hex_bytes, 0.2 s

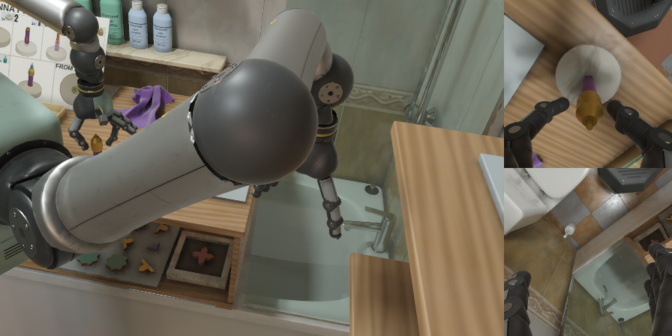R 132 537 608, 0 100 0, -74 0 67, 126, tips 0 -75 145, 23 74 147, 0 74 147, -23 74 147. L -324 739 1022, -1 100 0, -90 -1 -44, 41, tips 0 30 145, 23 -103 129, 0 -29 146, -23 -102 129. Base. Camera 863, 6 61 79, 100 -10 0

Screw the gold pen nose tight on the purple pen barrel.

80080080080080080000080080080080080080080080080080080080080380E7FA800800800BCA8007B3801800800800800838801800800800800800800
